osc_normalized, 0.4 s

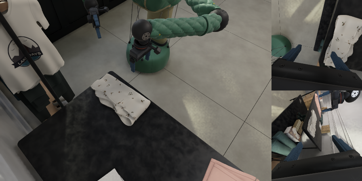R 789 194 975, 49 84 -22, 11 19 97, 100. L 819 560 983, 0 0 -100, 100 0 0, 100. Camera 1302 955 1680, -41 -36 -84, -68 74 2

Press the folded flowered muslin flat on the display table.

done
